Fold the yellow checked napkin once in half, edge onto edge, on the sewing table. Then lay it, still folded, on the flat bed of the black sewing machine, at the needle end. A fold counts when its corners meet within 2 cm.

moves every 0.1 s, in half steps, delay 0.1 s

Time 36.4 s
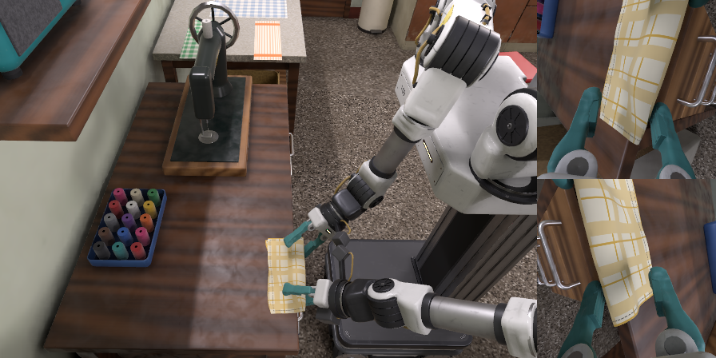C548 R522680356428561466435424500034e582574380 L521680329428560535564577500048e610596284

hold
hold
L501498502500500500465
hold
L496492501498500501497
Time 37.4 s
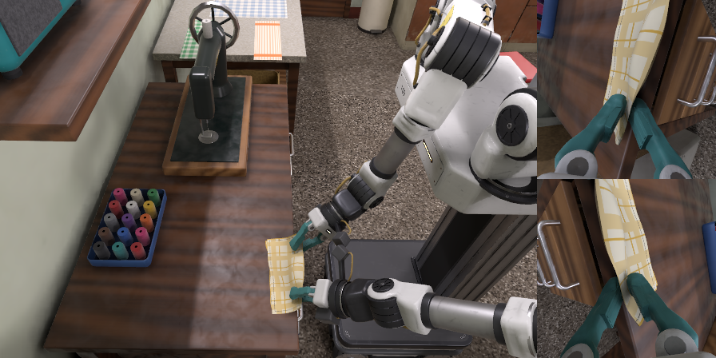C548 R522680356428560466436423500003e582574379 L521680329428560535564577500002e609596284

hold
hold
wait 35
R494482502 L498482501
R487466502 L494466502
R480454502 L488454504
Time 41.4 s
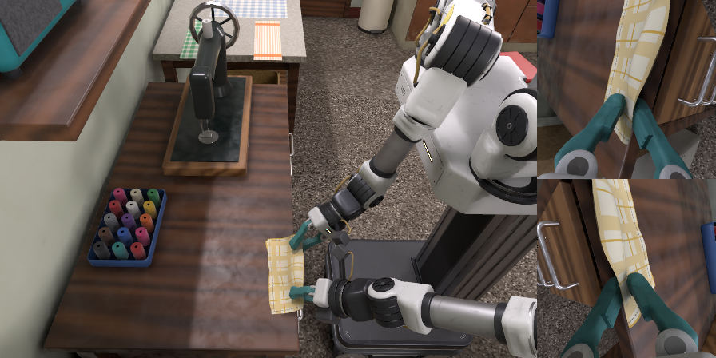C548 R522679356428560466436423500003e582574380 L521679329428560535564577500004e609595284

R478452503 L482452505
R472450505 L473450504
R465450505 L465448505
R457450506 L459448507
R454450508 L454448511
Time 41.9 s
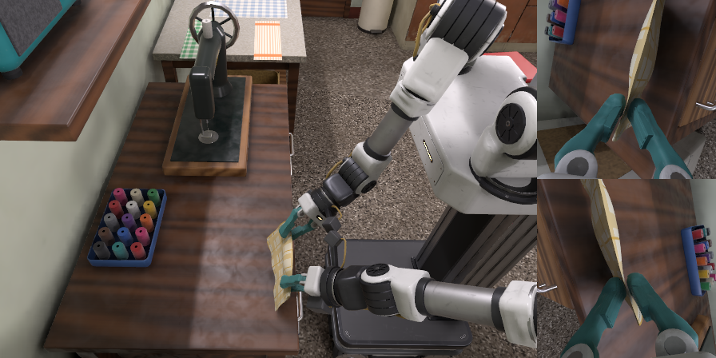C548 R515668356428560466436423500003e580564383 L515668329428561535565576500004e603584284

R453448509 L453448509
R453448509 L453450509
R457452508 L457454508
R464460508 L464460508
R477474506 L479474505
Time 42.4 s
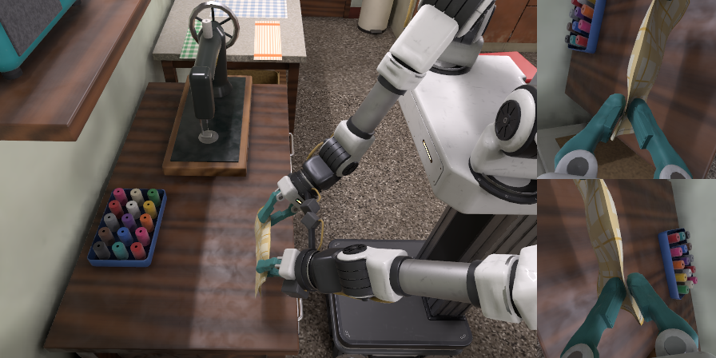C548 R504657358428560466436423500003e577557388 L504657331429561535565576500004e593574286

L492486503
hold
hold
hold
hold
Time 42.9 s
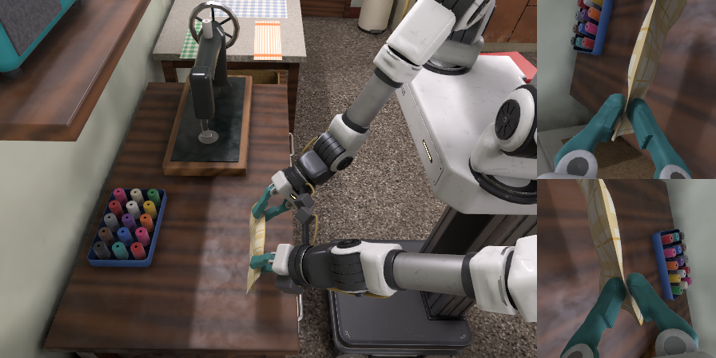C548 R502654358428560466436423500003e576555390 L502654331428560535564576500004e591571287

hold
hold
hold
hold
hold
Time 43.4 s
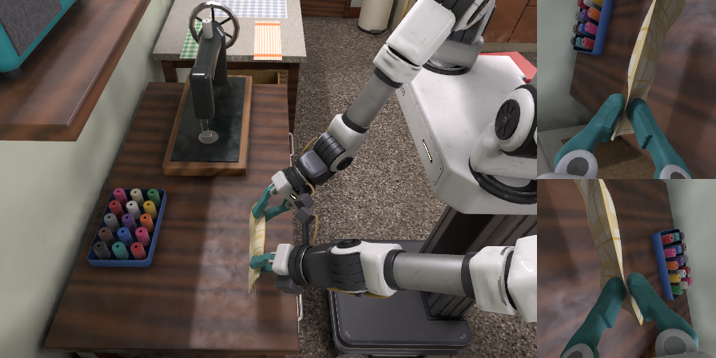C548 R502654358428560466436423500003e576555390 L502654331428560535564577500004e591571287

hold
hold
hold
R492496527 L492496527e480498507
R483494556 L482494557
R471492584 L471492584
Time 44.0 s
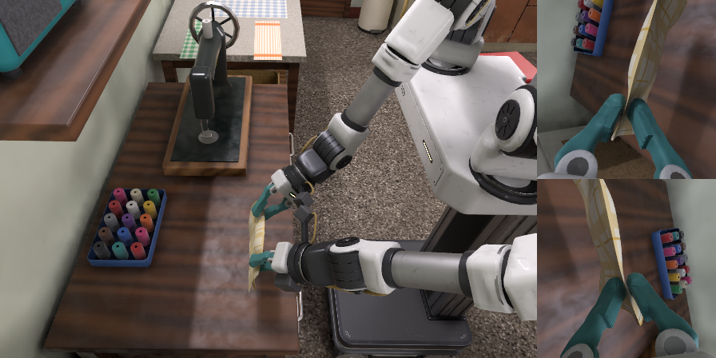C548 R501654361427560466436423500003e575555390 L501654334428560535564577500004e591571287

R466492595 L466492595
R465492600 L467490599
R467492599 L467490599e418486553
R467492599 L467490599
R467492599 L468492601
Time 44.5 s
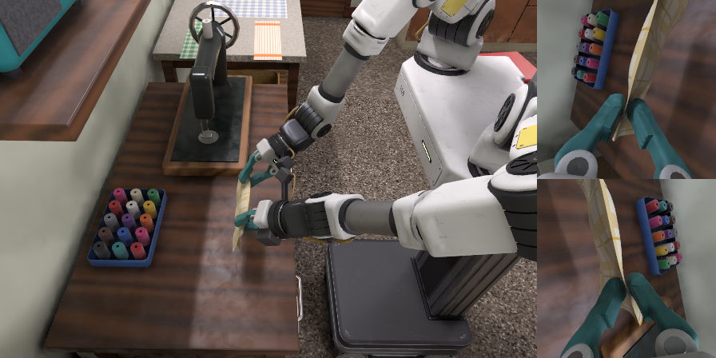C548 R493653383428560466436423500003e566551402 L493653356428560535564576500004e571566298

R469494602 L473492600
R474494602 L475492601
R479496598 L480494600e443500572
R482496596 L483496598e449506570
R486498595 L488498594e457508567
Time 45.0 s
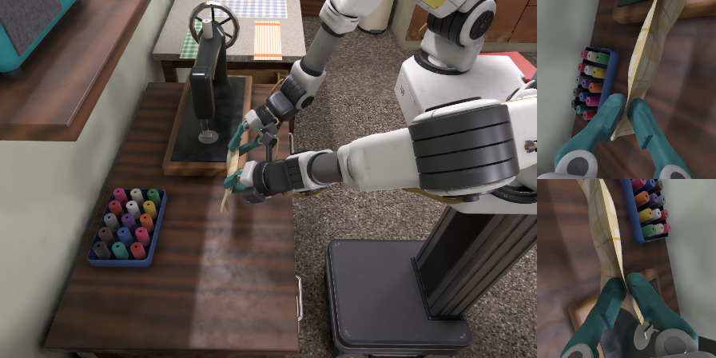C548 R486652406428560466436423500003e558550414 L486652379428561535564576500004e555564314

R489500596 L492498593e461508569
R492502596 L494498595e463512573
R492500593 L494498595
R492500593 L494500595
R494500595 L494500595e475516576
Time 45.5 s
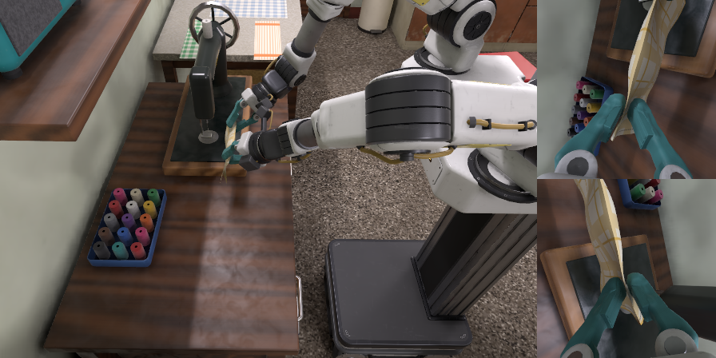C548 R484652428428560466436423500003e552551426 L484652402428561535564576500004e546566331

R494500595 L494500592e480518573
R491500592 L493500591e485520572
R483502580 L484500582e490518569
R474504567 L476502566e492522562
R464502550 L466502549e495524548
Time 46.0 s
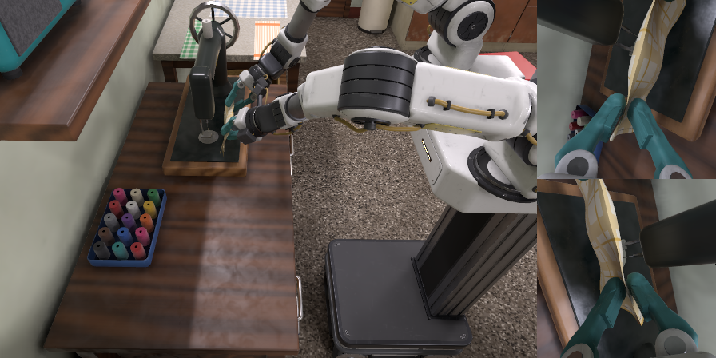C548 R481653449428560466436423500003e549554437 L481653423428561535564576499004e542570348

R464502533 L463502531
R476500515 L475500513
R491500504 L488498501
R499496498500500500500
hold
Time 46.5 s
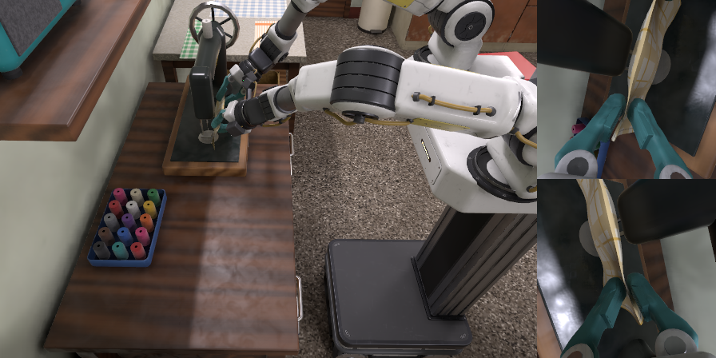C548 R475654455428560466436423500003e546559441 L475654429428561535564576499004e541573356

hold
hold
L502498499
R503498498
R504498495 L502498496
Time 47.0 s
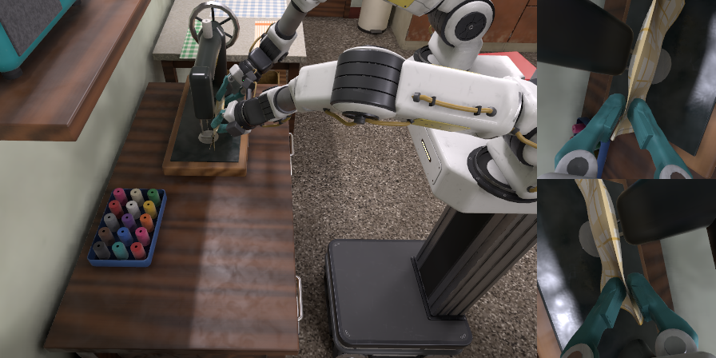C548 R474654455428560466436423500003e546559441 L475654429428561535564576499004e541573356

hold
hold
hold
hold
hold
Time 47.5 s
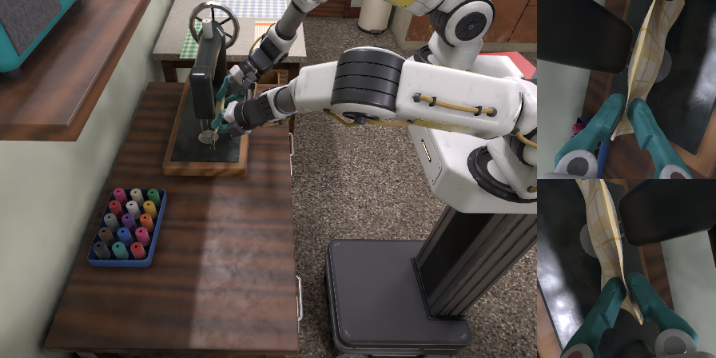C548 R475654455428560466436423500003e546559441 L475654428428561535564576499004e541573356

hold
hold
hold
R510506498 L512506499
R519514499 L520514498
R530518498 L530520498
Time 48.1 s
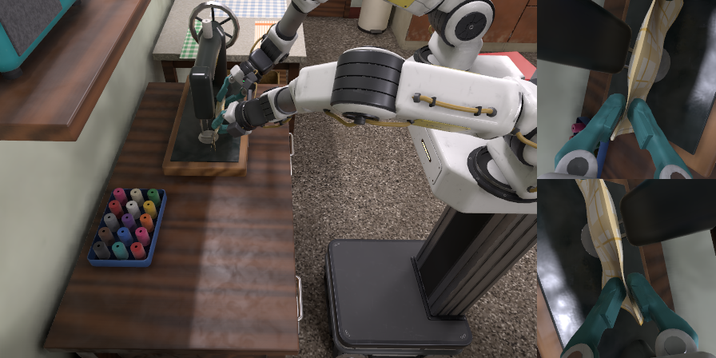C548 R475655455428560466436423500003e546559441 L475654428428561535564577499004e541574356

R536516499 L536518499
R539514500 L539516500
R538514498 L539514500
R538516498 L538516498
R538520498 L536518499e498514497
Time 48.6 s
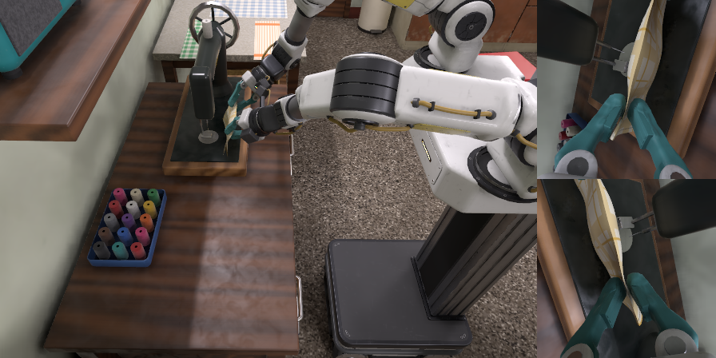C548 R483659455428560466436423500003e546559441 L484659428428560535564577499004e541575355

R534524500 L533522499e497522495
R532526500 L532526500
R529528499 L529530499
R523528498 L523530498
R517528500 L519528499
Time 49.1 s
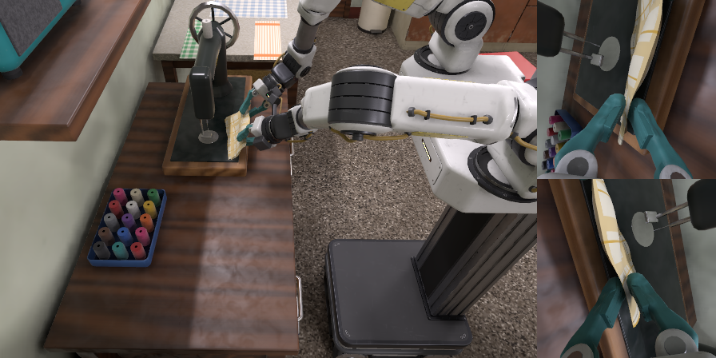C548 R491665455428560466436423500003e545562442 L491665428428561535564577499004e540579354

R512526499 L513526498
R509516499 L509516499
hold
hold
L502498499
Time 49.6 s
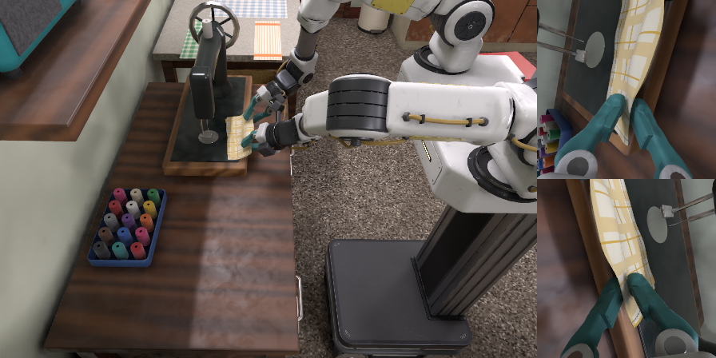C548 R493669455428560466436423500003e544566443 L493669428428560535564577500004e540583355

hold
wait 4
R494498499 L494498499
R486496498 L486498498
R482496498 L482498498
R480496499 L480496499
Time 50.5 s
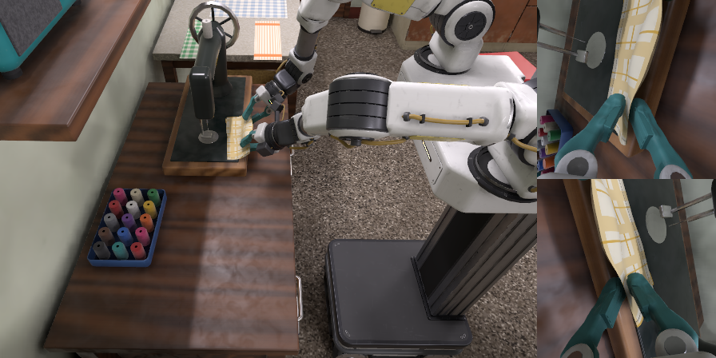C548 R492669455428560466436423500003e544567443 L492670428428561535564576499004e540583355

R482498498 L483496500
R483498500 L482496498
R489498498
hold
hold
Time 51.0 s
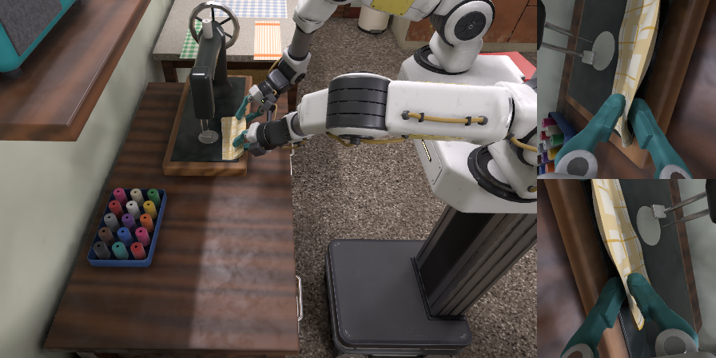C548 R487669455428560466436423500003e543567443 L487669428428561535564576499004e540583356

hold
hold
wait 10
R496498501 L494498499
R490498502 L487498499
R486498500 L483498497
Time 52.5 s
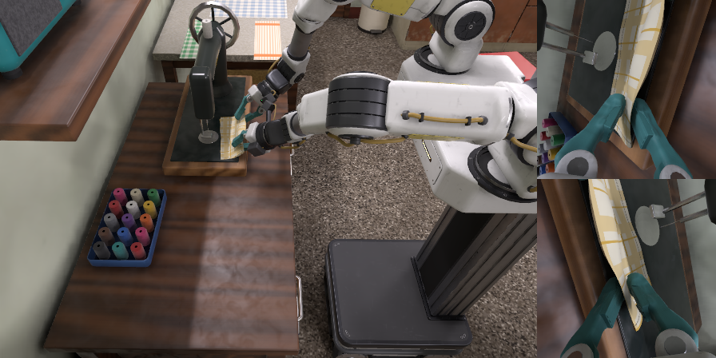C548 R486669455428560466436423500003e543567443 L486669428428560535564577500004e540583356

R484498499 L483498497
R484498499 L483498497
R486498498 L487498499
R492498499 L492498499
hold
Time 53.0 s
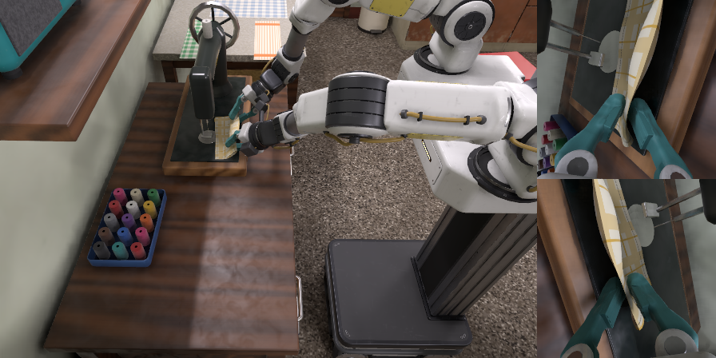C548 R482669455428560466436423500003e543569443 L482669428428561535564576499004e540584357

hold
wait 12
R493498500 L493498500
R484498499 L484498499
R477498499 L479498498
R477496499 L479498498
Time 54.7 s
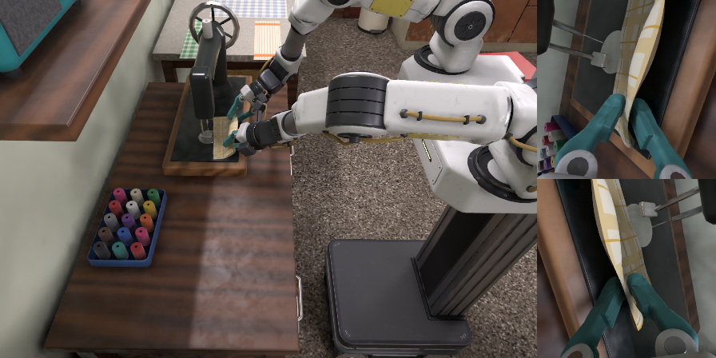C548 R481669455428560466436423500003e543569443 L480669428428560535564577500004e540584358

R477496499 L480496499
R482496498 L480496499
R492494499 L492494499
R504490499 L503492498
R513490498 L513490498
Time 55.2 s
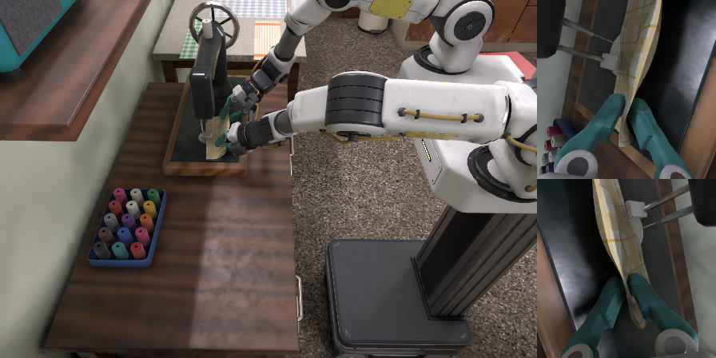C548 R476669455428560466436423500003e542571443 L475669428428561535564576499004e540584359

R516490498 L514490500e500496493
L512492499e498504494
R504496499 Le499502496
hold
R502496499
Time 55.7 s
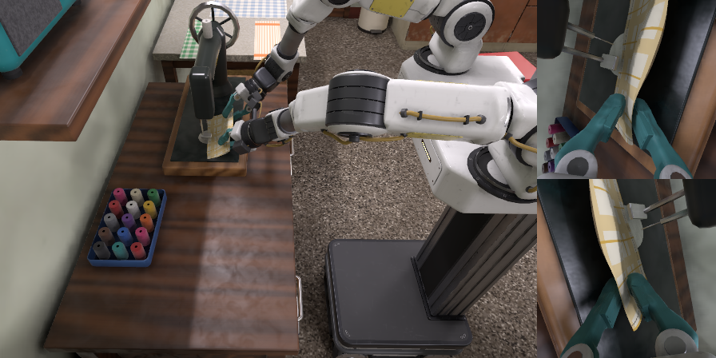C548 R478668455428560466436423500003e543569443 L478668428428561535564577499004e540583358

hold
hold
hold
hold
hold
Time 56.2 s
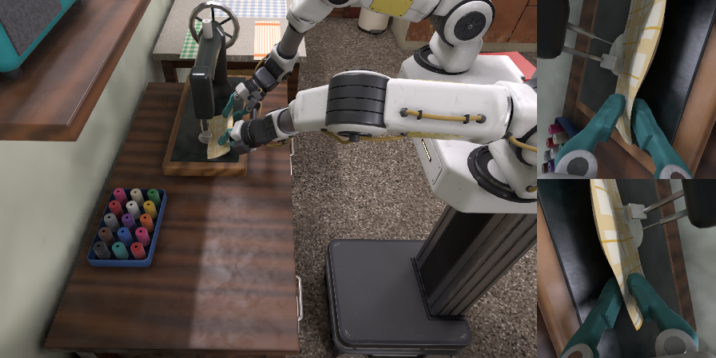C548 R478668455428560466436423500003e543569443 L478668428428561535564577499004e540583358

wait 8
R502498499500500500517 L502498499501500502516
hold
hold
hold
hold
hold
